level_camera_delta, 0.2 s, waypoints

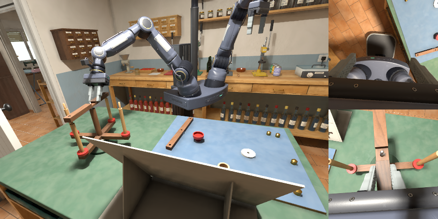R -343 226 660, -7 81 -58, -99 -1 12, 27. L 454 -10 840, 0 100 0, -79 0 -61, 110. Base. Camera 459, -3 42 91, 100 7 0

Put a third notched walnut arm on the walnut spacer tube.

R501505500500500500473 L500500500500500500500 B500500500
